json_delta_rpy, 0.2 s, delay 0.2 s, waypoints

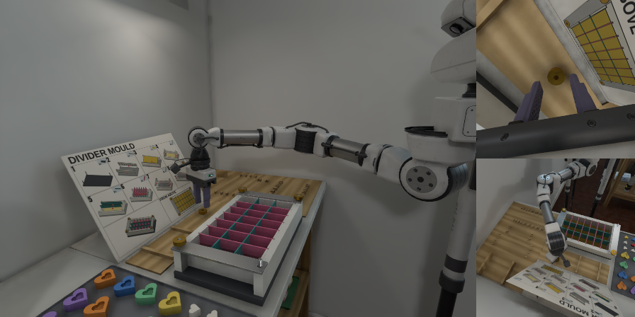R 868 18 45, 0 0 -100, 92 -38 0, 41. Base. Camera 401 711 397, 42 -88 -24, -91 -42 -3

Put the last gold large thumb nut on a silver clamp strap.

{"arm": {"position": {"x": 0.2, "y": -1.2, "z": -14.2}}, "base": {"forward": -0.3, "left": -0.1, "turn_left": 0.0}}
